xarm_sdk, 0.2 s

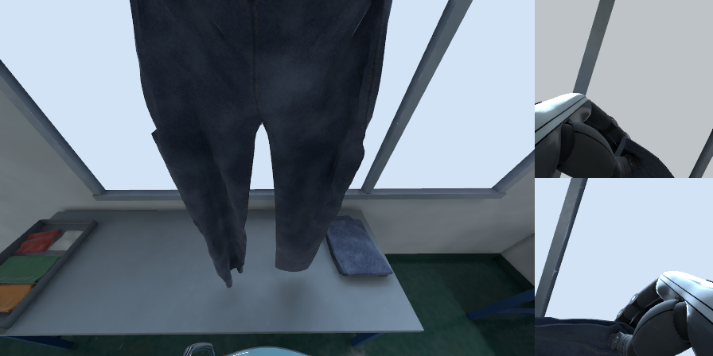R 471 -166 1092, 44 44 -78, 88 -7 46, 0, tips 15 43 122, 21 57 125, 4 56 124. L 470 170 1093, 20 -89 -42, -98 -14 -17, 0, tips 15 -42 122, 20 -55 125, 4 -55 125. Base. Head 0 40. Camera 95 0 1014, 77 0 -64, 0 -100 0
right.set_servo_cartesian([470.8, -165.9, 1092.4, 149.4, -24.5, 99.3])
right.set_gripper_position(0)
right.move_thumb(15.3, 42.6, 121.9)
right.move_index(20.5, 57.3, 125.1)
right.move_middle(4.2, 55.8, 124.2)
left.set_servo_cartesian([470.4, 169.8, 1092.5, -157.3, -63.3, -102.5])
left.set_gripper_position(0)
left.move_thumb(14.9, -42.0, 122.3)
left.move_index(20.0, -55.5, 124.8)
left.move_middle(3.7, -55.1, 124.7)
base.move(0.0, 0.0, 0.0)
head.move(0.0, 40.0)

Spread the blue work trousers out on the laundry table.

right.set_servo_cartesian([470.0, -166.2, 1093.4, 149.3, -24.5, 99.3])
right.move_thumb(18.1, 63.6, 112.0)
right.move_index(19.6, 39.9, 117.6)
right.move_middle(4.7, 49.1, 120.8)
left.set_servo_cartesian([469.6, 170.1, 1093.3, -157.2, -63.2, -102.6])
left.move_thumb(18.1, -64.9, 111.4)
left.move_index(19.7, -38.2, 116.9)
left.move_middle(4.7, -47.5, 121.2)
base.move(0.1, 0.0, 0.0)
